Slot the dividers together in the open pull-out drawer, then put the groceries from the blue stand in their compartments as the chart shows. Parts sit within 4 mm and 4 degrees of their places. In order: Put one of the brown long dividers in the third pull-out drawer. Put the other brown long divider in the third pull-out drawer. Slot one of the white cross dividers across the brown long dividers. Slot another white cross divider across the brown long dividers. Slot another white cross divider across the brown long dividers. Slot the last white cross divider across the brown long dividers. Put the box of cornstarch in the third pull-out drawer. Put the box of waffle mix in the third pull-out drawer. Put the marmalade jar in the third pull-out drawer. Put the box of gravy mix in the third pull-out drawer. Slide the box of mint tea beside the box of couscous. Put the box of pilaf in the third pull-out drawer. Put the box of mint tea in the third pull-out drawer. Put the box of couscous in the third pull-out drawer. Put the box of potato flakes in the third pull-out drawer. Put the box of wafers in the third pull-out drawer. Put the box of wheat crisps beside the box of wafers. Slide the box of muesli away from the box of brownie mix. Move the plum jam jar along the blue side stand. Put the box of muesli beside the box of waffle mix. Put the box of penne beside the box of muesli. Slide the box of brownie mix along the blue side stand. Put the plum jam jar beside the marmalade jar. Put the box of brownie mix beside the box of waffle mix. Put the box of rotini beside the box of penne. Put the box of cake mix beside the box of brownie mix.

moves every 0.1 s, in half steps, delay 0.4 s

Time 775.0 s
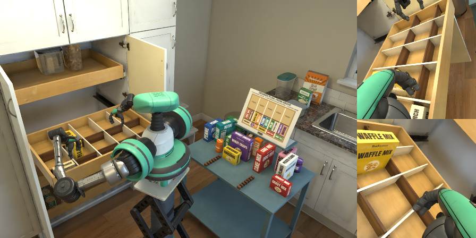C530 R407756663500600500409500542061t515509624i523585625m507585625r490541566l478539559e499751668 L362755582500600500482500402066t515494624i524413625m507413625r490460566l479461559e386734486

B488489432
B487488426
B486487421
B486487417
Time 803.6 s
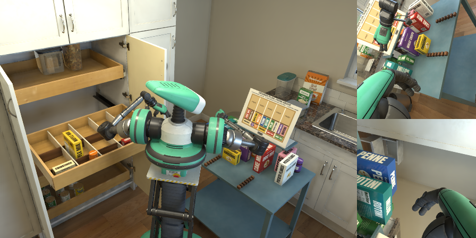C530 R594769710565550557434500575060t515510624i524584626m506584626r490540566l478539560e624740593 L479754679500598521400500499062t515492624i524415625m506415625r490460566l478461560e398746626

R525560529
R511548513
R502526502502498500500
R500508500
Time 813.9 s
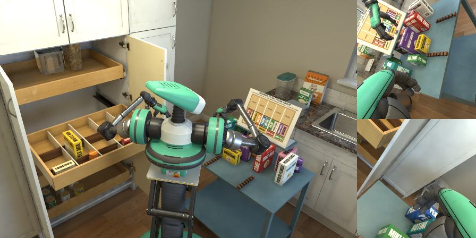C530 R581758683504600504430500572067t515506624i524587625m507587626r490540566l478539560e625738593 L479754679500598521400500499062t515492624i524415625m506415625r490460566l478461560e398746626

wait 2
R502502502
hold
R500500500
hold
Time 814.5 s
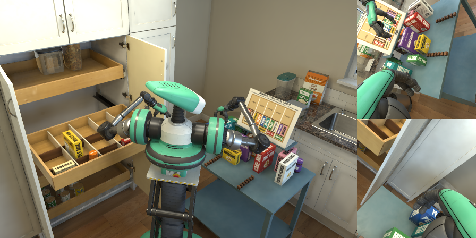C530 R581755683499600500430500572067t515506624i524587625m507587626r490540566l478539560e625738594 L479754679500598521400500499062t515492624i524415625m506415625r490460566l478461560e398746626

hold
R504524515
R511550529t500505500i500497500m500497499l501500499
R515576544500502500500t500501500i500499500m500499500l501500500
R518586552t500505500i500497500m500497500
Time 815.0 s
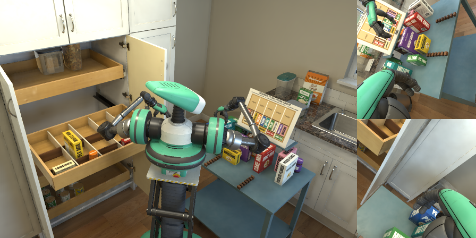C530 R581755683499600500430500572067t515506624i524587625m507587626r490540566l478539560e625738594 L479754679500598521400500499062t515492624i524415625m506415625r490460566l478461560e398746626

R518594554500504500500t500499500i500501500m500501500
R518592554i500501500
R518592554500502498500
R518592556500502498500
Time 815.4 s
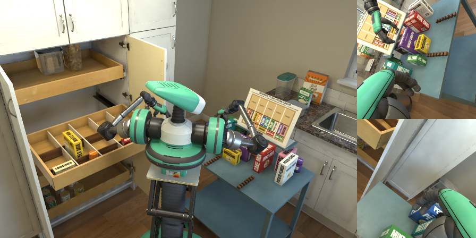C530 R583767689499600500431500572063t515508624i524586625m507586625r490540566l479539559e623741596 L479754679500598521400500499062t515492624i524415625m506415625r490460566l478461560e398746626

R516594552
R513592546502502498500
R509576529
R504556515502502500500
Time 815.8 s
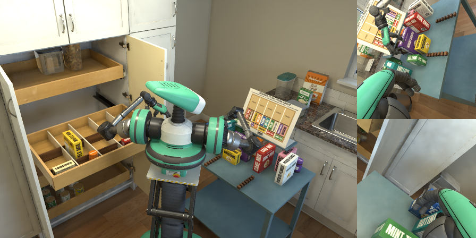C530 R587786700500600499432501573064t515508624i524586625m507586625r490540566l479539560e616747602 L479754679500598521400500499062t515492624i524415625m506415625r490460566l478461560e398746626

R504532504
hold
hold
hold
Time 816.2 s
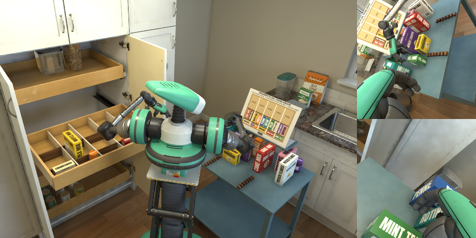C530 R590803708501600499433501574064t515508624i524586625m507587625r490540566l479539560e609751609 L479754679500598521400500499062t515492624i524415625m506415625r490460566l478461560e398746626

R500500500
R500504500
R500524496500500498500
R501544494
R500552496
R500546500
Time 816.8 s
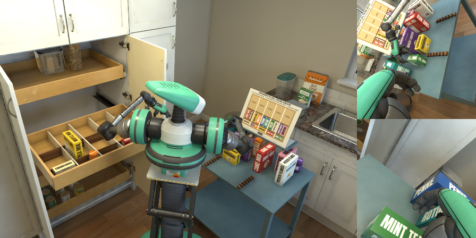C530 R590806708500600500433501574064t515508624i524586625m507587625r490540566l479539560e607753610 L479754679500598521400500499062t515492624i524415625m506415625r490460566l478461560e398746626

R500528500
hold
hold
R500498500
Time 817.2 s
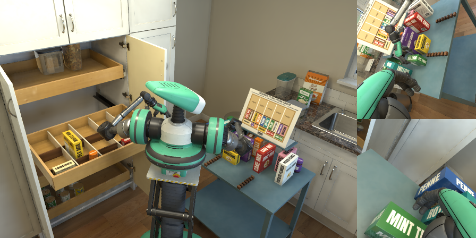C530 R590813707501600499433501574064t515508624i524586625m507587625r490540566l479539560e606754609 L479754679500598521400500499062t515492624i524415625m506415625r490460566l478461560e398746626

Rt500503500i500497500m500497500
Rt500505500i500495500m500495500
Ri500495500
Rt500504500i500495500m500495500
Rt500504500i500495500m500495500
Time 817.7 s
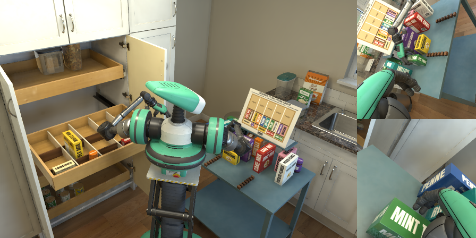C530 R590817707501600500433501574064t515508624i524586625m507587625r490540566l479539560e605755610 L479754679500598521400500499062t515492624i524415625m506415625r490460566l478461560e398746626

Rt500504500i500495500m500495500
Rt500504500i500495500m500495500
Rt500507499m500497499
Rt502524495i499490498m499490497r500501498l500501498
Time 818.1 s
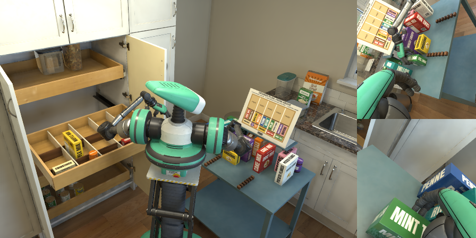C530 R590817707501600500433501574054t515512624i524581625m507581625r490540566l479539560e605755610 L479754679500598521400500499062t515492624i524415625m506415625r490460566l478461560e398746626

Rt504539488i498482496m499483494r500500497l500500497
Rt504542486i498479495m499480494r500500497l501500497
Rt504543485i498476494m499478493r500500497l501500497
Rt504542485r500500497
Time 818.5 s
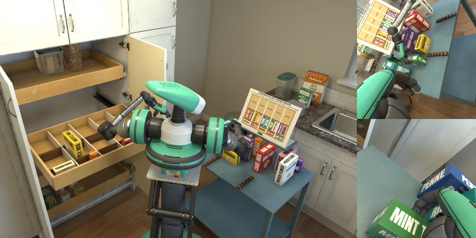C530 R590817707501600500433501574048t515514625i524577626m507577625r490540566l479539560e605755610 L479754679500598521400500499062t515492624i524415625m506415625r490460566l478461560e398746626

Rr500500497l500500498
Rr500500497l500500498
hold
Rt504543484r500501498l500501498
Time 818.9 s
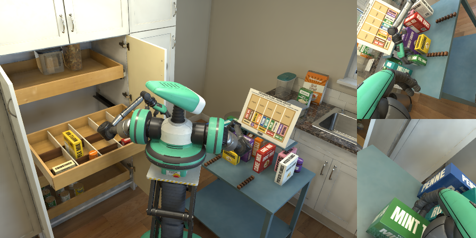C530 R590817707501600500433501574044t515518624i524576625m506576625r490540562l479539556e605755610 L479754679500598521400500499062t515492624i524415625m506415625r490460566l478461560e398746626

hold
R500496500 L500500500500498500500
R500478500i497477494r500501498l500501499 L498500502498490498500
R500454498502502500500e521484492 L497500506496480496500
R498428496502504500500 L495500507495472495500
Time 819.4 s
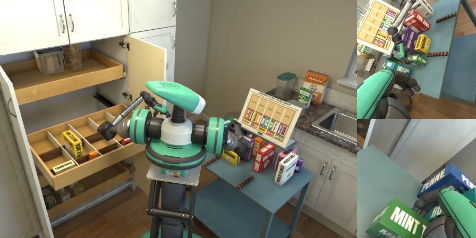C530 R590817707501600500433501574043t515517624i524576625m506576625r490540558l479540553e605755610 L479754679500598521400500499062t515492624i524415625m506415625r490460566l478461560e398746626

R495414489500508500500r499502499l500501499 L495500509493466493500
R488416479500520500500 L495500509493462493500
R482426468500532500500 L495500511493462493500
R476432461500536500500 L493500511493462493500
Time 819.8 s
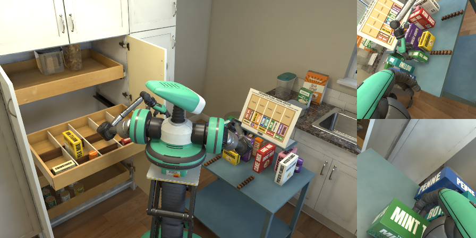C530 R590811707501600500434501575043t515518624i523576625m506576625r490541556l478541551e606754609 L479754680500598519401502490062t515492624i524415625m506415625r490460566l478461560e397746625

R476434461498538500500 L493500511493462493500
R476436461498538500500 L493500511493462493500
R476436463500538502500 L495500511493464493500
R476436461500538502500 L495500511493464493500
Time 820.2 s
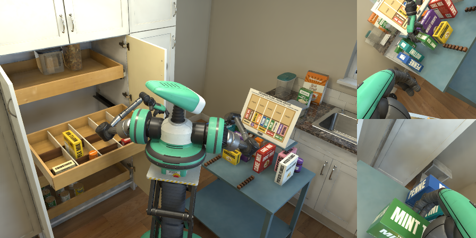C530 R587794703501600501446500584043t515518624i523576625m506576625r490543556l478542551e614751603 L477754682500599513407505464062t515492624i524415625m506415625r490460566l478461560e396746623

R476434461500538502500 L495500511493462493500
R476434461498538500500 L493500511493462495500
R476436461498538500500 L493502509493462495500
R476436463500538500500 L493500511493462493500
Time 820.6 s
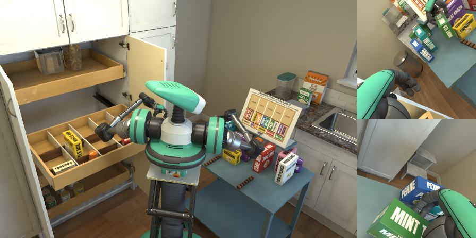C530 R582781695501600501470500596043t515518624i523576625m506576625r490543556l478542551e619748596 L476754684502600508420507440062t515492624i524415625m506415625r490460566l478461560e395746622

R476440465500536502500 L493500511493462493500
R479450471498528502500 L493500511493464493500
R486464478498520500500 L495502509493464493500
R493480489498512500500 L495500509493464493500
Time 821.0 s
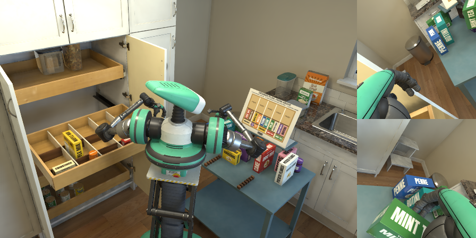C530 R577768687501600500497500600043t515518624i523576625m506576625r490543556l478542551e621745594 L475755686505600503440505421062t515492624i524415625m506415625r490460566l478461560e396746622

L495500509493464495500
L495500509495470495500
L497500506496478498500
L498500504
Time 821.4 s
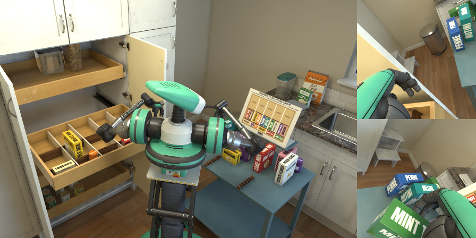C530 R573759682500600501516499599043t515518624i523576625m506576625r490543556l478542551e620745597 L474755689510599499463503407062t515492624i524415625m506415625r490460566l478461560e397747623

L498500500498496500500
hold
hold
B500500499
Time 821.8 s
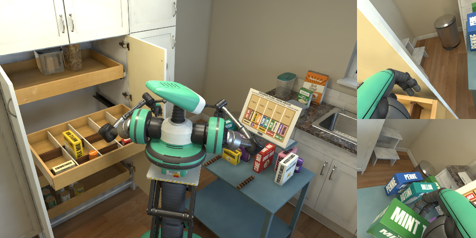C530 R573758682500600500517500599043t515518624i523576625m506576625r490543556l478542551e620745598 L473755690514599498481500402062t515492624i524415625m506415625r490460566l478461560e399749625

B499498494
B497496484
B494493472
B491490460
B488486449
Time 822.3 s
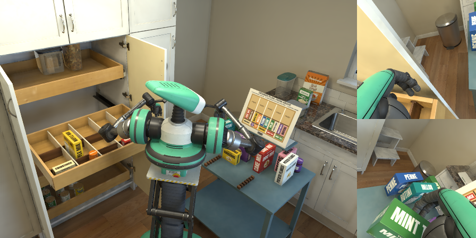C530 R573758682500600500516500599043t515518624i523576625m506576625r490543556l478542551e620744598 L473755690514599497482500402062t515492624i524415625m506415625r490460566l478461560e400749625

B486484439
Rt503542484m500479493 B485483431
B483482425
B482481421
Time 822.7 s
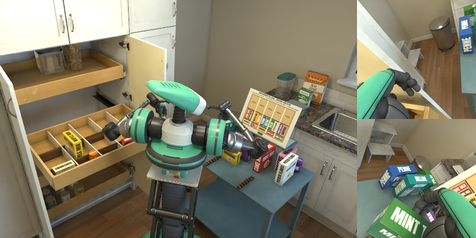C530 R583758674500600500524500597043t515518624i523576625m506576625r490543556l478542551e623745587 L483755690514599496475500403062t515492624i524415625m506415625r490460566l478461560e406749630

B481480418
B481480417
R498498498 B481479418
B482480421
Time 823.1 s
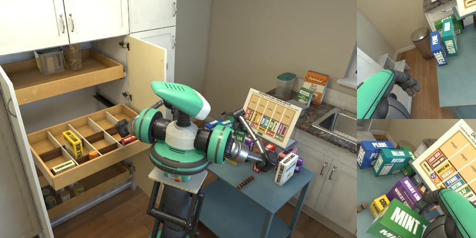C530 R609759647500600500544500590043t514518624i523576625m506576625r490543556l478542551e629744548 L515755683512599493454500411062t515492624i524415625m506415625r490460566l478461560e429749643

B483482426
B485484434
B487486442
B490488452
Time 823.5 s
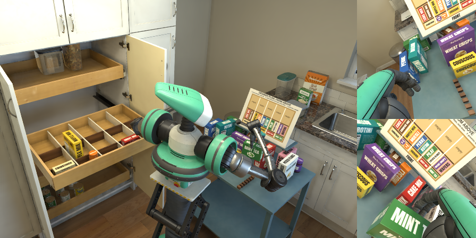C530 R627758616500600500561500579043t513518624i523576625m506576625r490543556l478542551e628744520 L543755671510599491437500422062t515492624i524415625m506415625r490460566l478461560e447749649

B492490463
B495493475
B497497487
Rt506542485 B499501493
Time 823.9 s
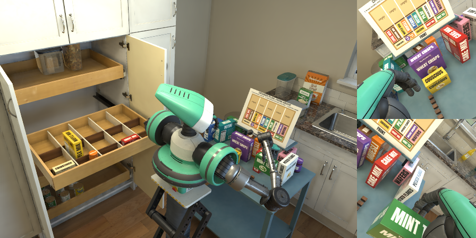C530 R637758584500600500575500566043t513518624i523576625m506576625r490543556l478542551e620745490 L565755654509599489423500436062t515492624i524415625m506415625r490460566l478461560e468749651

B498507490
B497515481
B496523472
B496529463
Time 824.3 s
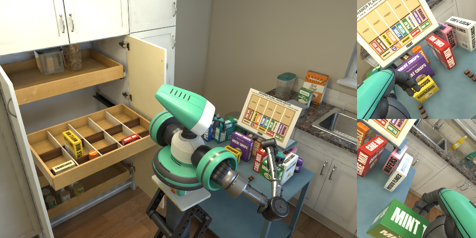C530 R640758570500600500580500559043t513518624i523576625m506576625r490543556l478542551e615745478 L574755646508599489418500442062t515492624i524415625m506415625r490460566l478461560e476749651

B495535454
B494540446
B494545440
B494550435
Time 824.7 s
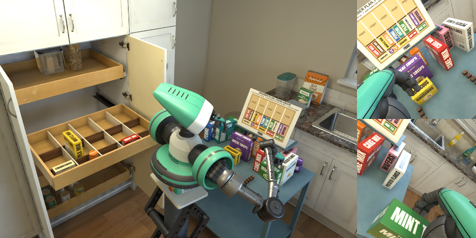C530 R638759568500600500583500555043t515518624i523576625m506576625r490543556l478542551e608745477 L576755647507599488416500446062t515492624i524415625m506415625r490460566l478461560e478749656

B493553431
B493555428
B493556427
B493556427
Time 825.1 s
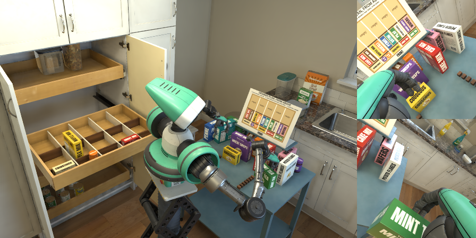C530 R629758562500600500591500542043t515518624i523576625m506576625r490543556l478542551e587745476 L579755649505599487409500459062t515492624i524415625m506415625r490460566l478461560e484749673

B493554428
B494552431
B493549435
B493546440
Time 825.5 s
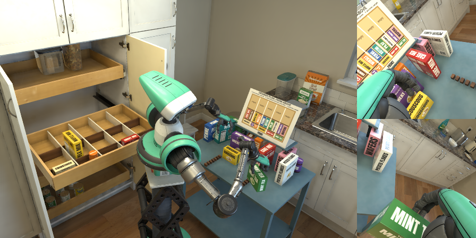C530 R614758555500600500598500521043t515518624i523576625m506576625r490543556l478542551e550745482 L585755652502599486402500481062t515492624i524415625m506415625r490460566l478461560e500749698

B494541446
B495535453
B496529462
B496522471
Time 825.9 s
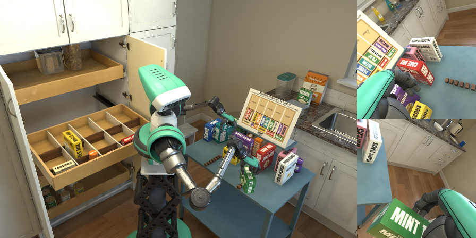C530 R602758553500600500600500504043t515518624i523576625m506576625r490543556l478542551e530745490 L590755652500599486400500498062t515492624i524415625m506415625r490460566l478461560e512749711

B497515480
B498507490
hold
hold
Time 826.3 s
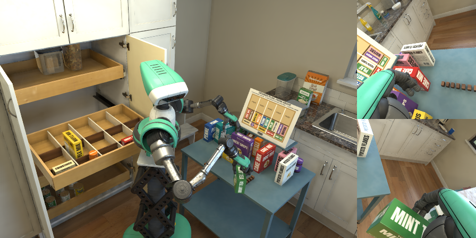C530 R592758552500600500600500490043t515518624i523576625m506576625r490543556l478542551e512745500 L594755653498599486401500512062t515492624i524415625m506415625r490460566l478461560e525749721

hold
hold
hold
hold
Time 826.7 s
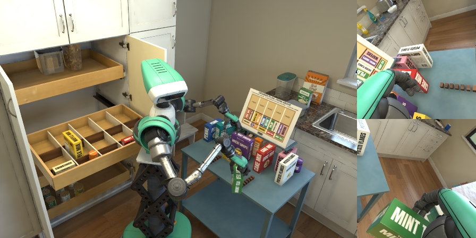C530 R589758552500600500599500486043t515518624i523576625m506576625r490543556l478542551e508745503 L595755652498599486401500515062t515492624i524415625m506415625r490460566l478461560e528749723

hold
hold
hold
hold
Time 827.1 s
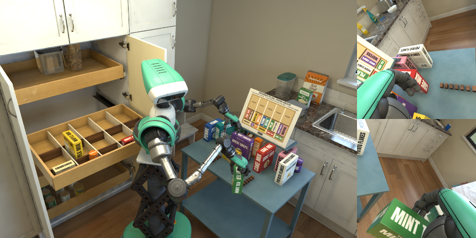C530 R590758552500600500599500486043t515518624i523576625m506576625r490543556l478542551e508745503 L595755652498599486401500515062t515492624i524415625m506415625r490460566l478461560e528749723

L500500530500492500500
L503500563500484500500
L505502593500478500500
L506502605500476500500
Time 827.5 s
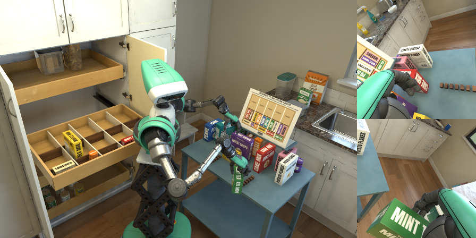C530 R590758552500600500599500487043t515518624i523576625m506576625r490543556l478542551e508745503 L595755652498599486401500515062t515492624i524415625m506415625r490460566l478461560e528749723

L505502613500474500500e433478538
L505502613500472500500e439492523
L507502614502472500500e446508512
L507502614502472500500
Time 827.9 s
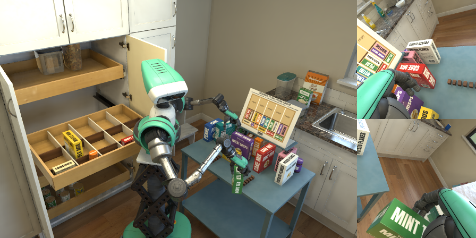C530 R590758552500600500599500487043t515518624i523576625m506576625r490543556l478542551e508745503 L596755663499599486400500506062t515492624i524415625m506415625r490460566l478461560e522746729

L507504614502472500500
L507502614502470500500
L507502616502470500500
L509502616502472500500
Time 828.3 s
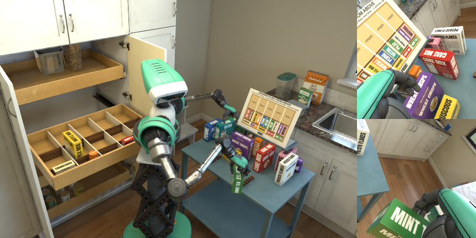C530 R590758552500600500599500487043t515518624i523576625m506576625r490543556l478542551e508744503 L598756686502599485401500487062t515492624i524415625m506415625r490460566l478461560e509744735

L507504614502472500500
L507504614502472498500
L509508614500472498500e496494504
L515512613500472500500
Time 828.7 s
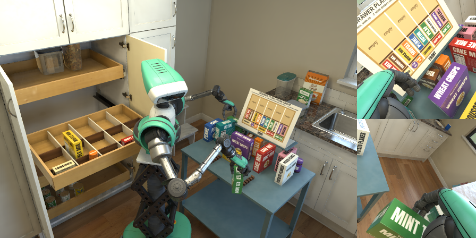C530 R590758552500600500599500487043t515518624i523576625m506576625r490543556l478542551e508745503 L599757710505599486406500467062t515492624i524415625m506415625r490460566l478461560e503748734

L526524608502476500500
L537540599502480500500
L549556584502484500500
L556568571502488498500
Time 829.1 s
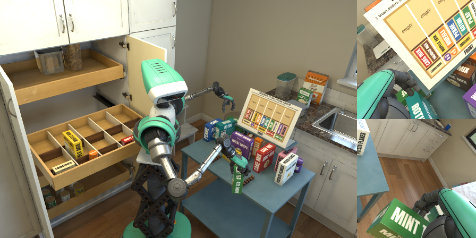C530 R590758552500600500599500487043t515518624i523576625m506576625r490543556l478542551e508745503 L601758733507599488414500449062t515492624i524415625m506415625r490460566l478461560e501748734

L561576560502492498500
L564578554502494498500
L564578552502494498500
L563576548500494498500
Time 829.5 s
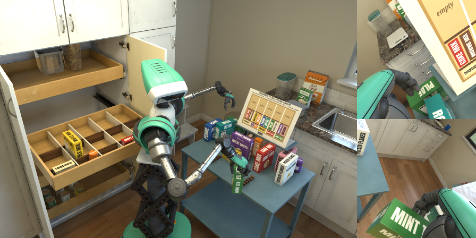C530 R590758552500600500599500487043t515518624i523576625m506576625r490543556l478542551e508745503 L608765753508599488422499437062t515492624i524415625m506415625r490460566l478461560e505744735

L552564538
L539546527502498498500
L523524513
hold
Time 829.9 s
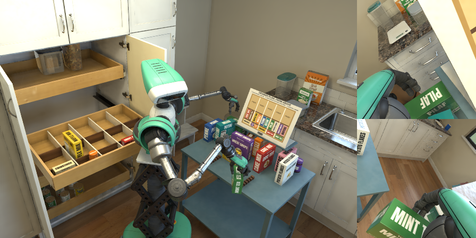C530 R590758552500600500599500487043t515518624i523576625m506576625r490543556l478542551e508745503 L623783766508599489425499433062t515492624i524415625m506415625r490460566l478461560e521744731

hold
hold
hold
hold
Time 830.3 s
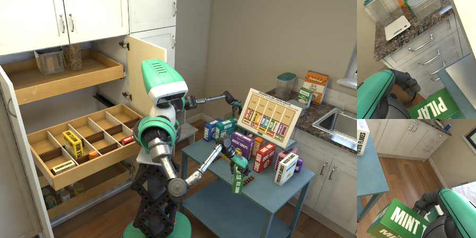C530 R590758552500600500599500487043t515518624i523576625m506576625r490543556l478542551e508745503 L629791771509599489426499432062t515492624i524415625m506415625r490460566l478461560e528744726

L502520500500498498500
L502540500500496498500
L502550500
L502544500500498500500
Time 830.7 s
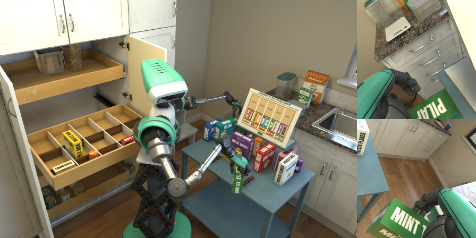C530 R590758552500600500599500487043t515518624i523576625m506576625r490543556l478542551e508745503 L630791770509599490426500432062t515492624i524415625m506415625r490460566l478461560e529744726

L500540500
L498538498
L498522500
Lt500502501
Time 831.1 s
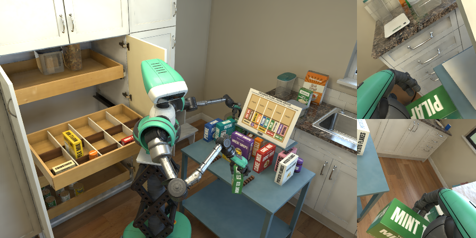C530 R590758552500600500599500487043t515518624i523576625m506576625r490543556l478542551e508745503 L630799770510599490428500431061t515491624i524415625m506415625r490460566l478461560e530746725

hold
hold
Lt500498500i500503500m500503500
Li500505500m500505500
